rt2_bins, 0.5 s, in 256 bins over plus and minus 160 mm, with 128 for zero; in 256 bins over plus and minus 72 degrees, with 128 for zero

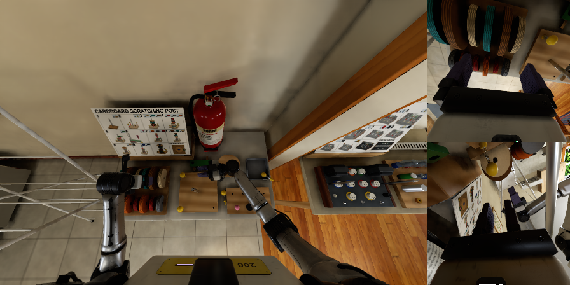R 344 71 106, -9 98 -15, -98 -6 18, 24. L 287 347 189, 14 1 -99, 1 -100 0, 94. Base. Head 0 69. Camera 216 0 873, 36 0 -93, 0 -100 0

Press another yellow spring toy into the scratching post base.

0 120 93 136 123 119 148 217 128 128 128 128 128 128 0 128 128 128 128 128
